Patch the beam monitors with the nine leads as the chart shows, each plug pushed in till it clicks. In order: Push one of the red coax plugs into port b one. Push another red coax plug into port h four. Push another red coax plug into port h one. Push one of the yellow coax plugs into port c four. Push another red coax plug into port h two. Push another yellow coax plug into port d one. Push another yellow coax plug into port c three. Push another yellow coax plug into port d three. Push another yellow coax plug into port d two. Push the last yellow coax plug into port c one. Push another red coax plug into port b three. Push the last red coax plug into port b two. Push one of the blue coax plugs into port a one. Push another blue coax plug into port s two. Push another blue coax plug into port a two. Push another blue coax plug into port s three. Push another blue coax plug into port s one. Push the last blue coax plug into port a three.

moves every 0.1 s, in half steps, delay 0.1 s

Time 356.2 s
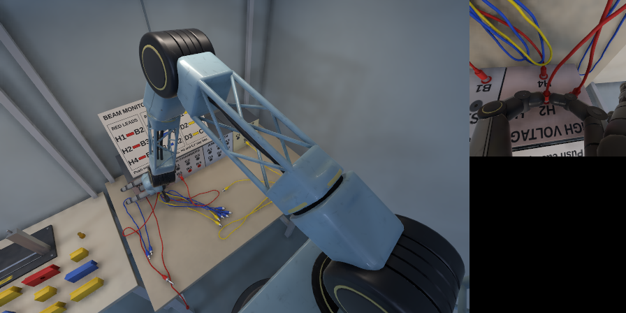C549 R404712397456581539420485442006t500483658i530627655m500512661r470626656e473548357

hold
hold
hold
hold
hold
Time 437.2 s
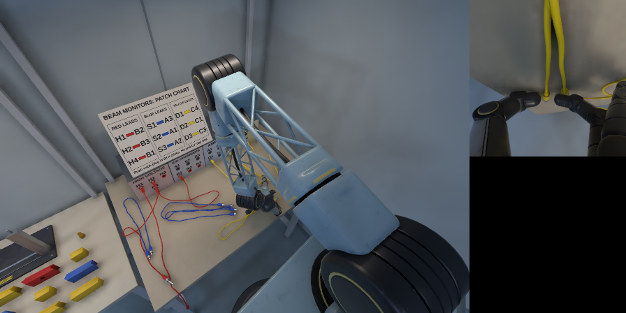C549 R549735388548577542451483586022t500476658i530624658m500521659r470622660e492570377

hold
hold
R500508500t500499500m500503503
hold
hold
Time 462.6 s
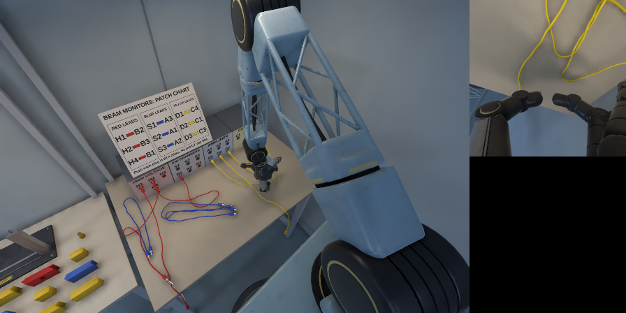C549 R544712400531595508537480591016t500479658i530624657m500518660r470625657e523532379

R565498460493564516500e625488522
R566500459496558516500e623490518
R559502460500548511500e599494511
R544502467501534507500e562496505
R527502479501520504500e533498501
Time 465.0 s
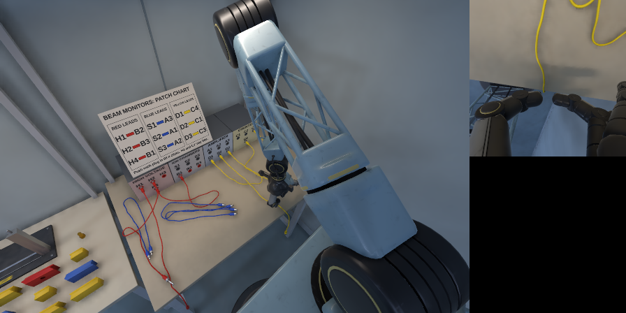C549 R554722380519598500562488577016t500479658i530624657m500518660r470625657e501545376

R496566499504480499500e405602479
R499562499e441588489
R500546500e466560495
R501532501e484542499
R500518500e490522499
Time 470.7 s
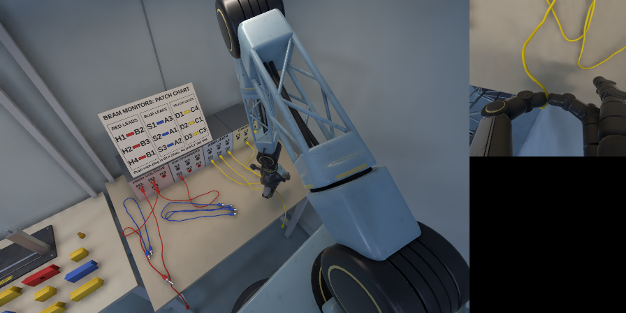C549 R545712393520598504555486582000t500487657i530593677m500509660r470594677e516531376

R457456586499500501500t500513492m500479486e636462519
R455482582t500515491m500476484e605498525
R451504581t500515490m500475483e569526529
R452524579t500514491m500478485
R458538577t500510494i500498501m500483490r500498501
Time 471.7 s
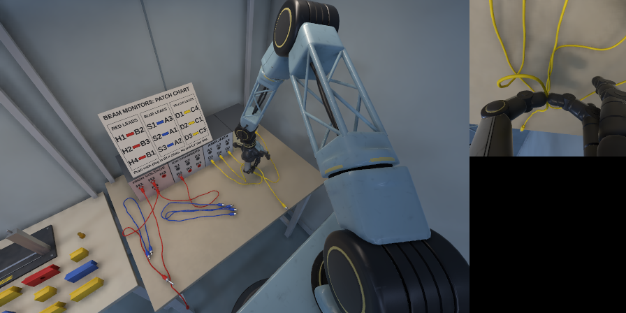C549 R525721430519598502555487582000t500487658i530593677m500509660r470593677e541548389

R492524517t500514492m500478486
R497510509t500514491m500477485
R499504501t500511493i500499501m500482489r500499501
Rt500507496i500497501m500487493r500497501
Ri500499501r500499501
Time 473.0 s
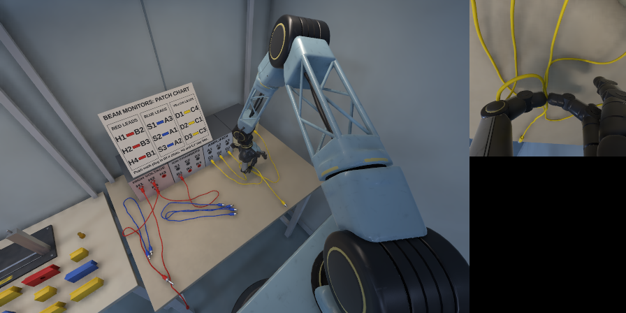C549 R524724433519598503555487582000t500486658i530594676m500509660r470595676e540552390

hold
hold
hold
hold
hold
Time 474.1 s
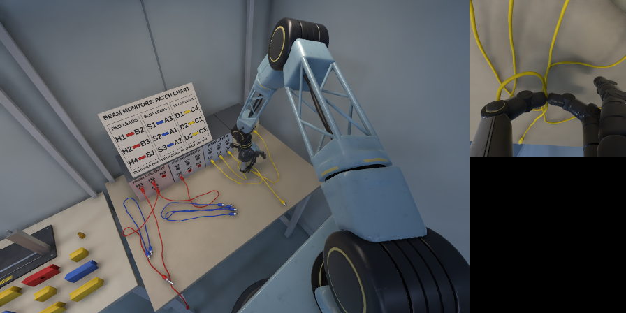C549 R521726436519598503555487582000t500486658i530594676m500509660r470595676e540556391

R489510511
hold
hold
hold
hold
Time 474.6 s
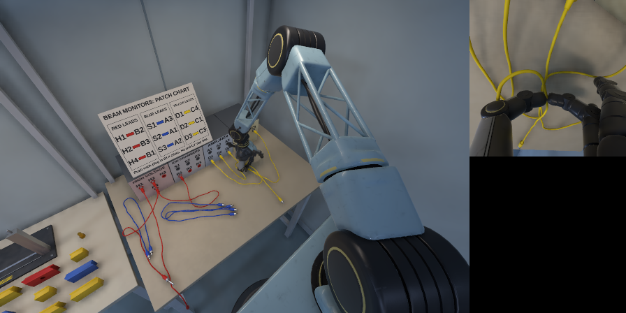C549 R520728438519598503555487582000t500486658i530594676m500509660r470595676e540558392

hold
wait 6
Rt500507496i500502499m500489493r500501499
Rt500501497i500512494m500497496r500512494
Rt500493499i500517491m500508499r500524485
Rt500489500i500521487m500513500r500522486
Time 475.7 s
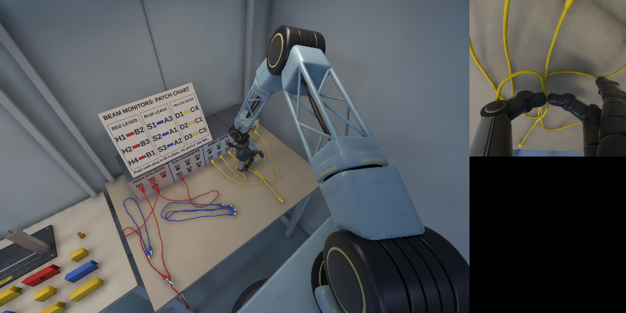C549 R520728438519598503555487582005t500484657i530607670m500512659r470610668e540558392

Rt500489501i500516489m500514501r500516489
Rt500493501i500513489m500509501r500510492
Ri500509493m500503500r500507495
Rt500499500
hold
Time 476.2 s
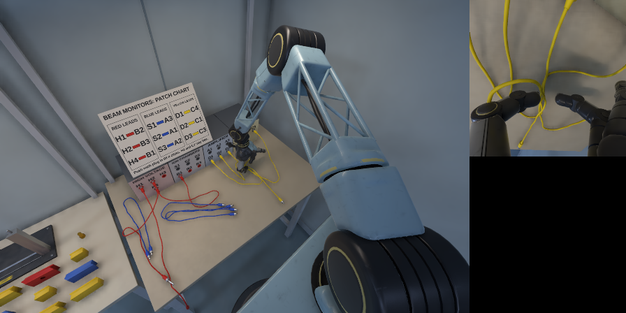C549 R520728438519598503555487582025t500475658i530625657m500523660r470625657e540558392

hold
hold
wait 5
R500492500
R501476499
R507456493500502500500e504460490
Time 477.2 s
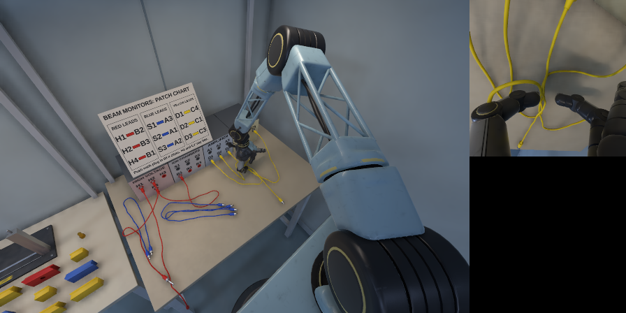C549 R520726438519598503555487582025t500475658i530625657m500523660r470625657e540556392

R520442477499506499500e508444486
R537444455496512496500e514438483
R559460426490520493500e521446484
R576478406486526492500e525458489
R580486396486530492500e530466490
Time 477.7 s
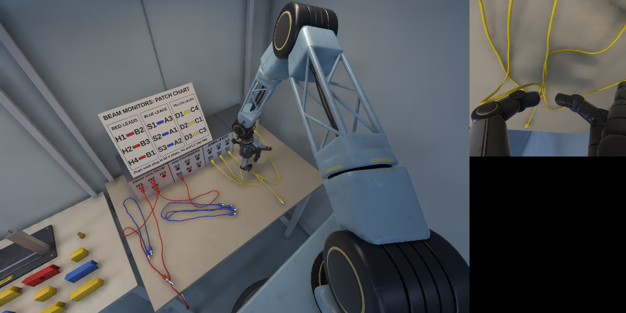C549 R529715427522598497563488577025t500475658i530625657m500523660r470625657e543542388

R579486398484532490500e535472493
R577486399483530492500e538476493
R573486406484526493500e542478494
R565488418489520494500e540480494
R552490433491514497500e534484494
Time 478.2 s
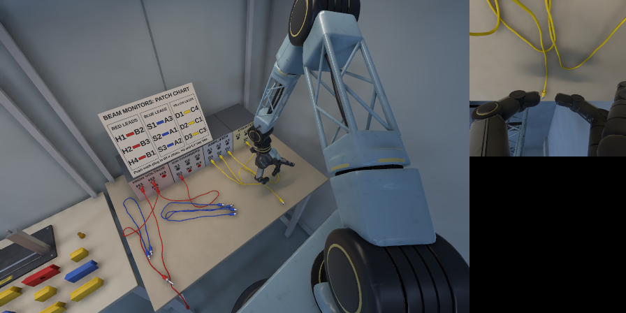C549 R550711400525595480580491559025t500475658i530625657m500523660r470625657e552535385

R538492453493508499500
R524494470496504499500
hold
R501500496
hold
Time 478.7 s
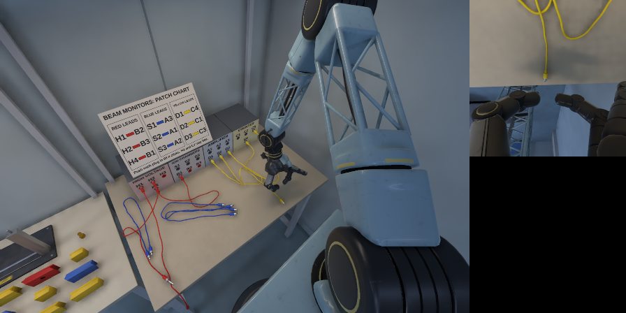C549 R555710393525594476583492556025t500475658i530625657m500523660r470625657e555533385

hold
hold
hold
hold
hold
hold
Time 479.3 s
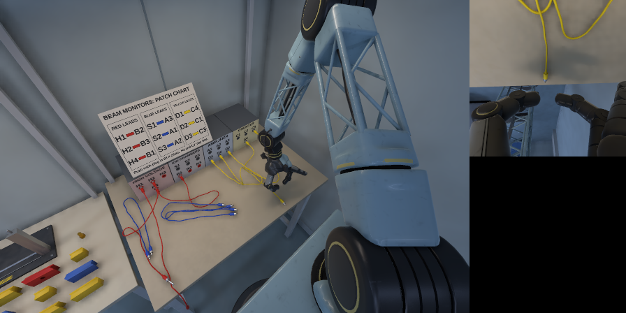C549 R555710393525594476583492556025t500475658i530625657m500523660r470625657e555534385

hold
hold
hold
hold
hold
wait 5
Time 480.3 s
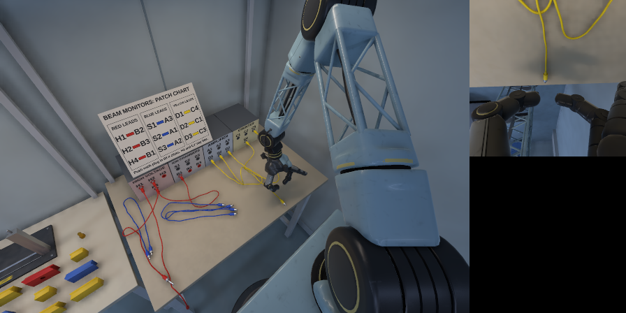C549 R555710393525594476582492556025t500475658i530625657m500523660r470625657e555534385

hold
hold
hold
hold
hold
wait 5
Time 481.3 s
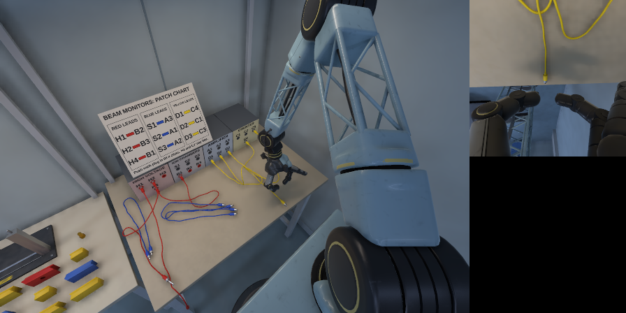C549 R555710393525594476582492556025t500475658i530625657m500523660r470625657e555534385

hold
hold
hold
hold
hold
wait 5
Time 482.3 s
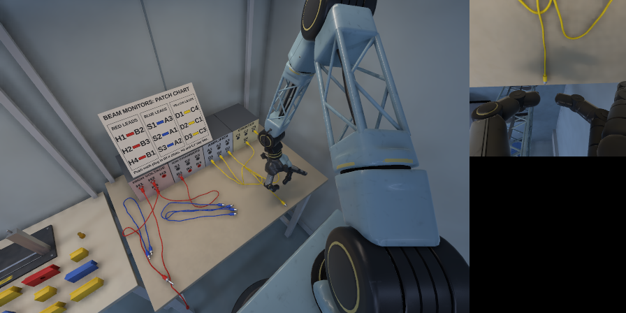C549 R555710393525594476582492556025t500475658i530625657m500523660r470625657e555534385

hold
hold
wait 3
R504510496497502497500
R507524493493502493500
R511546489484504485500
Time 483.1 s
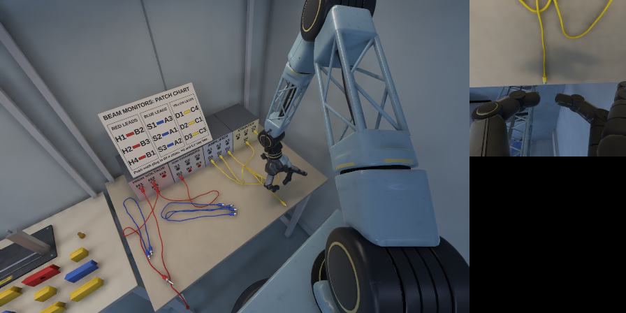C549 R556712392527593474583491555025t500475658i530625657m500523660r470625657e555536386

R514562489479506479500e469594534
R514574486473508473500
R513574487473508473500
R507566490482504479500
R504556493490502487500
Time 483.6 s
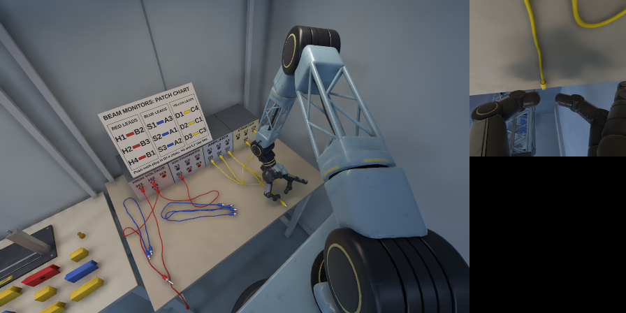C549 R560730389543578454584485553025t500475658i530625657m500523660r470625657e548563394

R501540496
R501528499
R501514501
hold
hold
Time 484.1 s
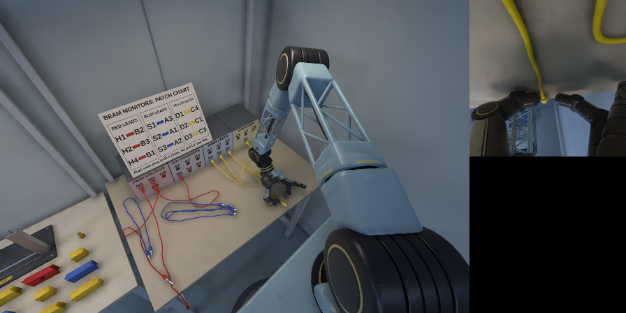C549 R560735388544577453584485553025t500475657i530625657m500523660r470625657e547570395

hold
Rt500500501
hold
hold
hold
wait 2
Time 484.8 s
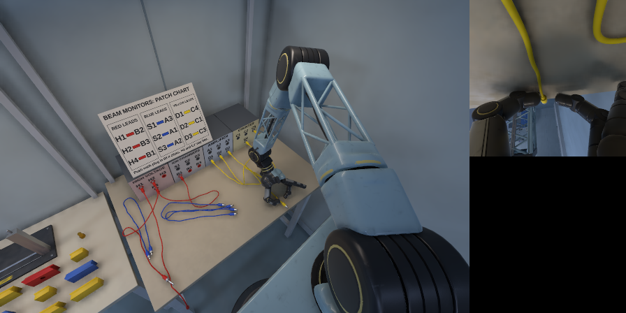C549 R560735388543577453584485553024t500475658i530625657m500523660r470625657e547570395

hold
hold
hold
hold
hold
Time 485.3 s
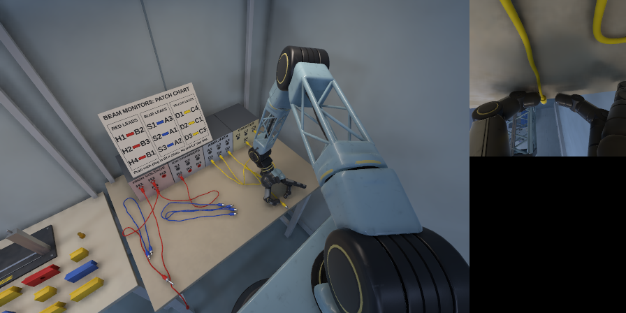C549 R560735388543577453584485553024t500475658i530625657m500523660r470625657e547570395

hold
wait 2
Rt500499501
hold
hold
R497496503e490496499
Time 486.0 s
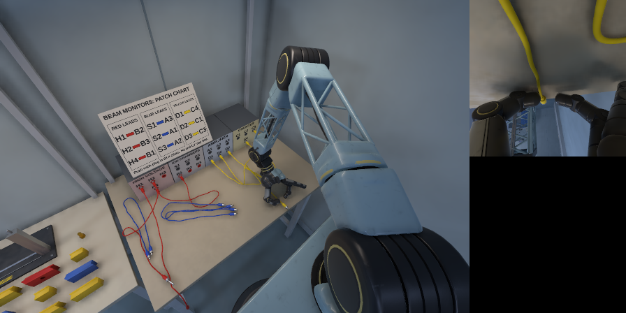C549 R560735388543577453584485553024t500475658i530625657m500523660r470625657e547570395

R497494506
R496494504t500500501
Rt500501500
R500498500t500500499
Rt500500499
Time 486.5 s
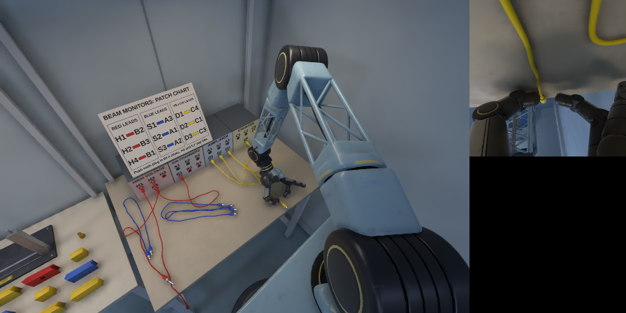C549 R559734389544577453584485553025t500475658i530625657m500523660r470625657e546569395

hold
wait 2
Rt500501500m500498500
Rt500505500m500495500
hold
Rm500495500
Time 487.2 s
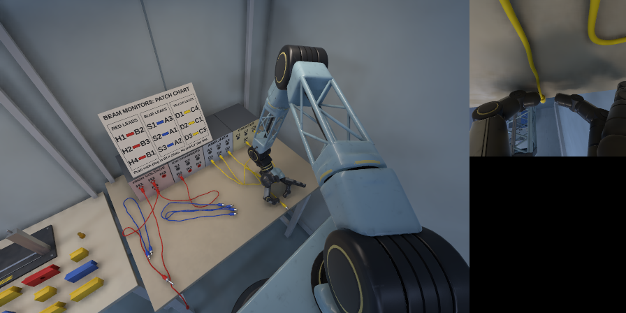C549 R559734389544577453584485553020t500477658i530625657m500520660r470625657e546569395

Rt500503500m500495500
Rt500503500m500495500
Rt500503500m500495500
Rt500504500m500495500
Rt500504500m500495500
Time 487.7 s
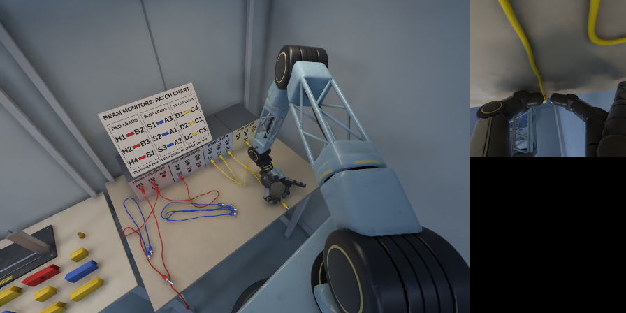C549 R559734389544577453584485553008t500482658i530625657m500513660r470625657e546569395

Rt500504500m500495500
Rt500505499m500495500
Rt500505499m500495500
Rt500505499m500495500
Rt500505500m500495500
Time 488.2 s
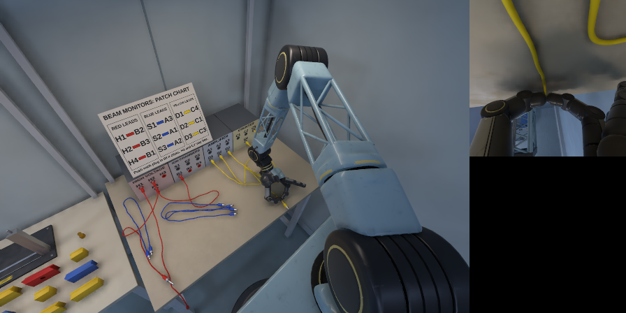C549 R559734389544577453584485553000t500487658i530625657m500507661r470625657e546569395

Rt500505499
Rt500506499
Rt500506498
Rt500506499
Rt500503497m500493496
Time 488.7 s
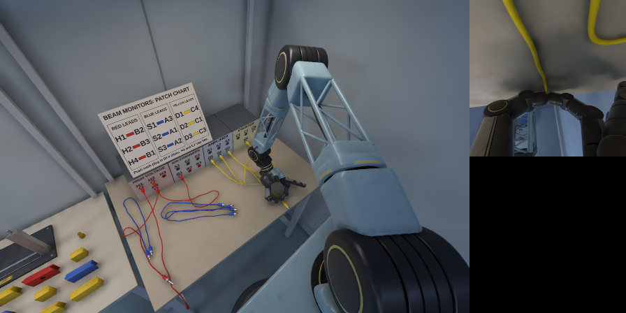C549 R559734389544577453584485553000t500489660i530625657m500508663r470625657e546569395

Rt500508493i500497503m500485490r500496504
Rt500514489i500493506m500476483r500493506
Rt500518487i500493506m500472478r500493506
Ri500492506m500472479r500492506
Ri500492506r500492506
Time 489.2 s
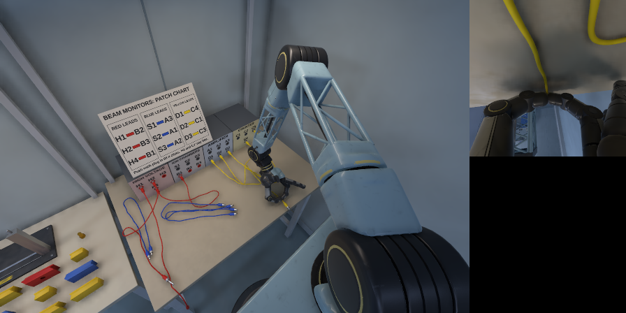C549 R559734389544577453584485553000t500490658i530618662m500506661r470618662e546569395

Ri500492506r500492506
Ri500492505r500492505
Rt500515489i500495503m500474481r500495503
Rt500506494i500503498m500487489r500503498
Rt500492500i500511492m500506497r500514490
